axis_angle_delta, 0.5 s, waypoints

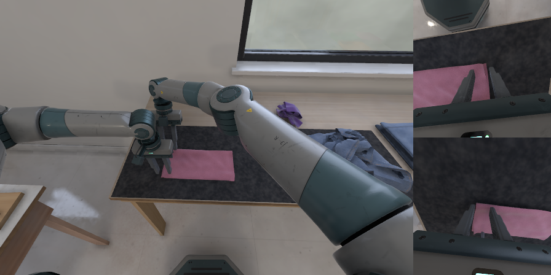R 605 165 38, -33 -3 -94, -2 -100 4, 38. L 490 176 33, 0 -5 -100, 3 100 -5, 38. Base. Head 0 49. Camera 135 3 643, 66 0 -76, 0 -100 0

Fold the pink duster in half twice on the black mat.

right position: -0.3 0.0 -2.3
left position: 0.2 0.0 -2.1
